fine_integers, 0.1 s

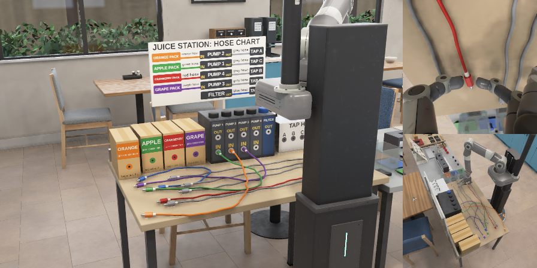R 340 -290 826, 2 -12 -99, 99 -16 4, 22, tips 0 -24 158, 30 123 159, 0 22 160, -30 124 157. Base. Camera -1181 764 1508, 92 -28 -29, -30 -96 -2
34005,-29034,82637,23078,19673,-983,2186,0,-2351,15804,3034,12275,15880,0,2164,15988,-3034,12436,15732,0,0,0

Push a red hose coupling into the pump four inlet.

33955,-28943,80794,23001,19576,-1006,2192,0,-2339,15808,3034,12493,15685,0,2192,16002,-3034,12429,15739,-1,1,-2
